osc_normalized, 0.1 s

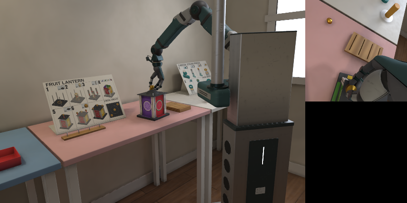R 464 388 175, -16 58 -80, 21 -77 -60, 14, tips 15 33 124, 21 59 126, 4 64 126. Base. Camera -990 573 437, 96 -12 -24, -13 -99 -4

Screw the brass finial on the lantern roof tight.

[-0.008, -0.003, 0.006, 0.000, 0.003, -0.276, 1.00, 0.000, 0.000, 0.000, 0.000, 0.000, 0.000, 0.000, 0.000, 0.000, 0.000, 0.000, 0.000]
